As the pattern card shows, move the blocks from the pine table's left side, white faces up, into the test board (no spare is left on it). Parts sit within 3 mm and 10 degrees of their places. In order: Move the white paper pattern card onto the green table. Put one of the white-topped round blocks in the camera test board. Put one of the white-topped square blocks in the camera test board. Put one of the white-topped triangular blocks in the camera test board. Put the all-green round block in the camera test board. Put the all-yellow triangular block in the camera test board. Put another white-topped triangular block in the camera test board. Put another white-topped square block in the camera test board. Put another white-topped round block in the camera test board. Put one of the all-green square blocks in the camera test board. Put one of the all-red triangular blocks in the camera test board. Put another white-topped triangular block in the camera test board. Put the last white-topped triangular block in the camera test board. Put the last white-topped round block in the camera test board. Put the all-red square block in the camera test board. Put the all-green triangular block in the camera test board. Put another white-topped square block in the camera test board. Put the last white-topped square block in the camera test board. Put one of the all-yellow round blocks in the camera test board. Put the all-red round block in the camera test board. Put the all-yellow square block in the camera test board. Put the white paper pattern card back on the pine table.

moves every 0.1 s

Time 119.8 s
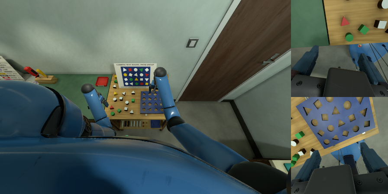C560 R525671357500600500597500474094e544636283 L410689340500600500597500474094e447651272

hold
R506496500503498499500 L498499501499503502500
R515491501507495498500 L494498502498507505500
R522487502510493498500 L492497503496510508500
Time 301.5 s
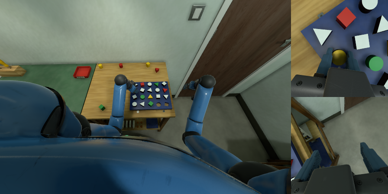C560 R590654356512590542597500474094e567645266 L482668362528591530573500431033e456651274

L500501500500500500510
L500501500500500500507
hold
hold
hold
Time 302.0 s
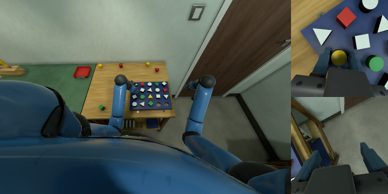C560 R590654356512590542597500474094e567645266 L482669362528591530573500431043e456651274

hold
L499491500
L499476501
L494474512500496500500
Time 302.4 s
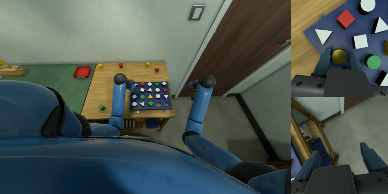C560 R590654356512590542597500474094e567645266 L482664362528591530573500431040e456651277

L484487532500491500500
L477497545499488500508
L475500548500486500500
L476500547500486500500
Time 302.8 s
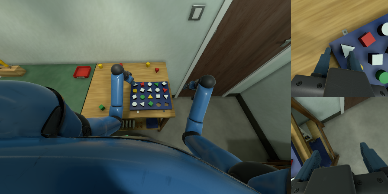C560 R590654356512590542597500474094e567645266 L474660377524591533582500442040e455647291

L476499547500487500500
L475499547501487500500
L476500547501486500500
L475500547501486500500
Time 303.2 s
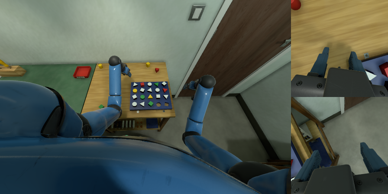C560 R590654356512590542597500474094e567645266 L462660401516591537593499463048e453640306

L475499547501487500500
L475499546500486501500
L476499546500486501500
L476499546501487500500
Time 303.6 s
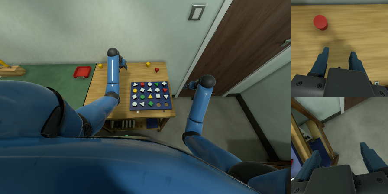C560 R590654356512590542597500474094e567645266 L451660422507592539599500483048e451628322

L477499545501487500500
L479500541501488500500
L484503532501491500500
L489504520501494501500
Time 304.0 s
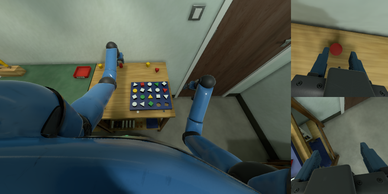C560 R590654355512590542597500474094e567645266 L442661439501592540600499500048e448611336

L495502509
hold
hold
hold
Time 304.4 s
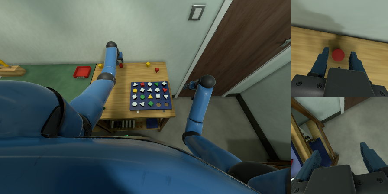C560 R590654356512590542597500474094e567645266 L441662442499591541600500502048e448608338

L500513500
L500524500
L500520499
L500511499
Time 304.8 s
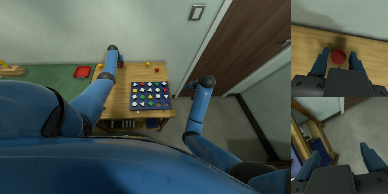C560 R590654355512590542597500474094e567645266 L441669441499591541600500502048e448607338

L500506499
hold
hold
L500499500500499500460
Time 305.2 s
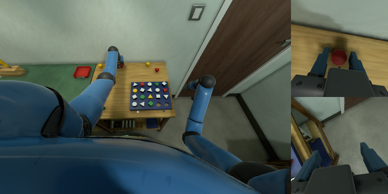C560 R590654356512590542597500474094e567645266 L441671441499591541600500502048e448607338

L500500500500499500460
L501500500500500500460
hold
L500499500
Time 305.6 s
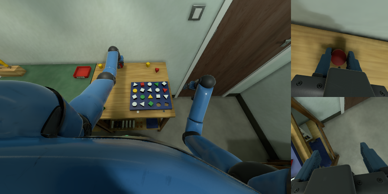C560 R590654356512590542597500474094e567645266 L441671441499591541600500503034e448607338

L500499500500500500463
L500497499
L503483496500501500500
L507470491
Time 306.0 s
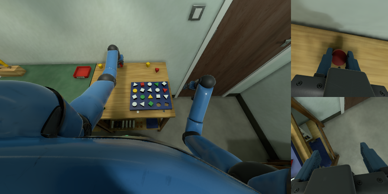C560 R590654355512590542597500474094e567645266 L442666440499591541600500502033e448609337

L516468480500503500500
L525473469500505500500
L531483463500505500500
L533493460499505500500
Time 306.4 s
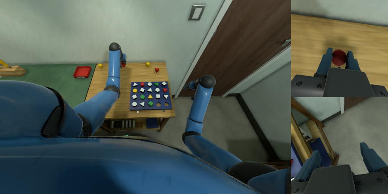C560 R590654356512590542597500474094e567645266 L453656427502591542600500496033e452623327

L534499458499506500500
L535501458499506500500
L535501458499506499500
L535500457500506499500
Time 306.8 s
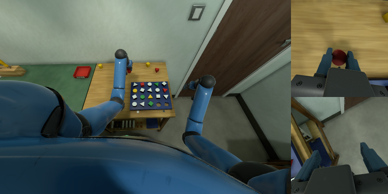C560 R590654356512590542597500474094e567645266 L468656408506591541599500487033e458635313

L535500457500506500500
L534500457499506500500
L535500458499506500500
L535500458500506500500
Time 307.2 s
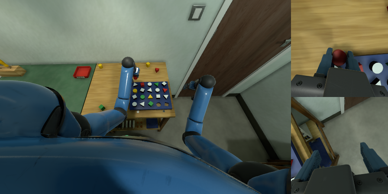C560 R590654356512590542597500474094e567645266 L484656389509591540598500478033e462642300

L535500457500506500500
L535501457499506500500
L535501457499506499500
L534500457499507499500
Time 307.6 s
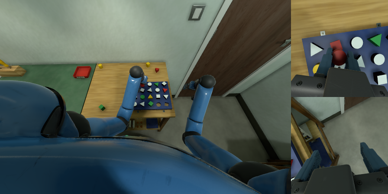C560 R590654356512590542597500474094e567645266 L497656372512591539596500470033e465647288

L534500458500507500500
L535500458500506500500
L535500457499506500500
L535500457499506500500
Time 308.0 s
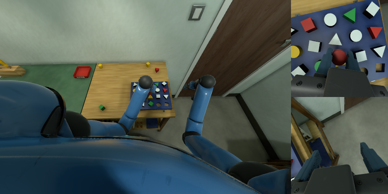C560 R590654356512590542597500474094e567645266 L514656351516591538592501460033e466649278

L535501457499506499500
L533502459500506499500
L527506466500505500500
L521510475499504500500
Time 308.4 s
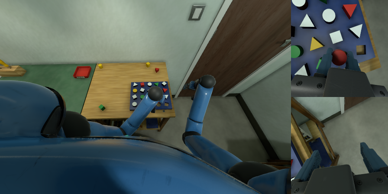C560 R590654356512590542597500474094e567645267 L526657336518591537589501454033e467651272

L512508486
hold
hold
hold
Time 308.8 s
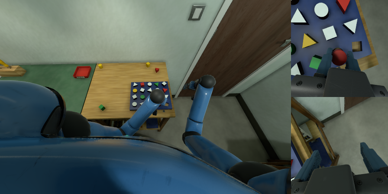C560 R590654356512590542597500474094e567645266 L529659333519591536588500452033e467651270

L500508500
L500516500
L500516500
L499513500
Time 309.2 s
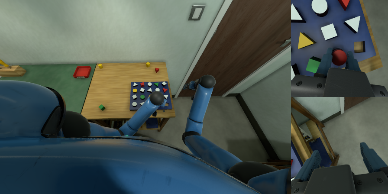C560 R590654356512590542597500474094e567645266 L529665333519591536588500452033e464651268

L500511500
L500509500
L500505499
hold
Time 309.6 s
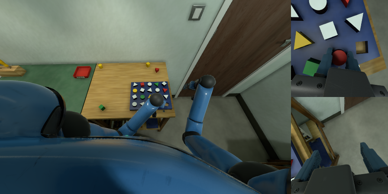C560 R590654356512590542597500474094e567645266 L529668333519591536588500452033e463652267

hold
L500500500
L500500500500500500510
L500500500500500500507
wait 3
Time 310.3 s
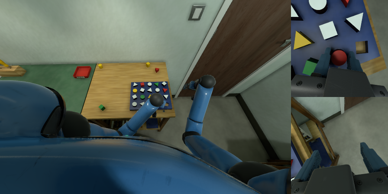C560 R590654356512590542597500474094e567645266 L529668333519591536588500452040e462652267

hold
L499497500
L499484501
L496472504
L483478516501501499500
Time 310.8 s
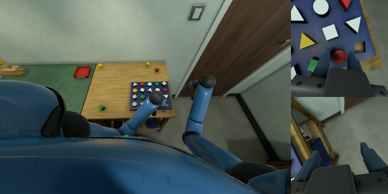C560 R590654356512590542597500474094e567645266 L528662334520591536588500452040e465651269

L469490529
L462497535501501500500
L461498537501501500500
L461498536502501499500
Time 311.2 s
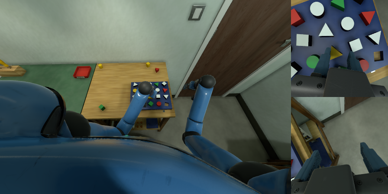C560 R590654356512590542597500474094e567645266 L513659348522591536587499450040e463651272

L462497536502501499500
L462497536502501500500
L462497536502501500500
L462497535501501500500
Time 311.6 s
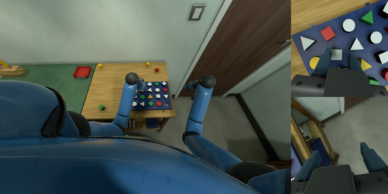C560 R590654356512590542597500474094e567645266 L496658364524589538586499448040e460650279

L462497535501501500500
L463497535502501500500
L462497536502501499500
L462497536502501499500
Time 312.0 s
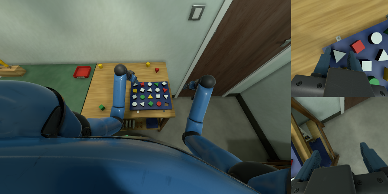C560 R590654356512590542597500474094e567645266 L479657380526588539585499447040e457647290

L462497535502501500500
L462497535501501500500
L462496535501501499500
L463496535502501499500
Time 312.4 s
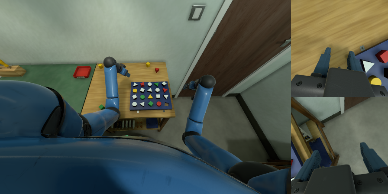C560 R590654356512590542597500474094e567645266 L462656396528587540583499445040e450642302

L462497535502501500500
L462497535502501500500
L464497534502501500500
L469497529501501500500
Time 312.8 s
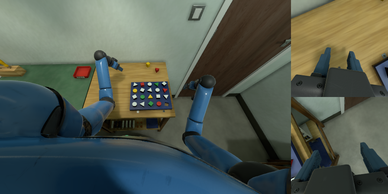C560 R590654356512590542597500474094e567645266 L447655410529586542582500443040e442633315

L477497522501501500500
L488498512
hold
L500499500
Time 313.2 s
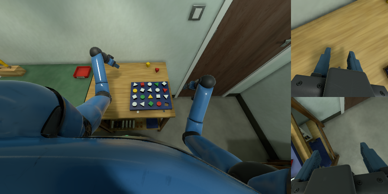C560 R590654355512590542597500474094e567645266 L438654418530586542581500442040e439628320

hold
B500499499
B502495490
B506487473
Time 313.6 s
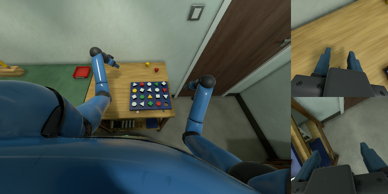C560 R591654356512590542597499474094e568645266 L439654418530586542582500442040e440628320

L503499500500500500500 B509479457
B511472446
B511470441
B510472444
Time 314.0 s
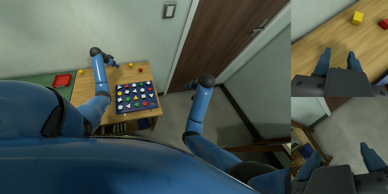C560 R590654355512590542597499474094e569645265 L438654418530586542582500442040e443628321

B508478455
B506486471
hold
hold
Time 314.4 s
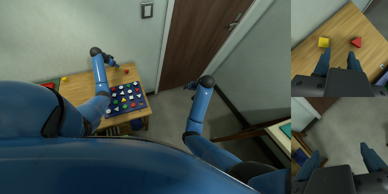C560 R590655356511590542597500474094e565645267 L438653418529586542582500442040e437628320

hold
hold
hold
hold
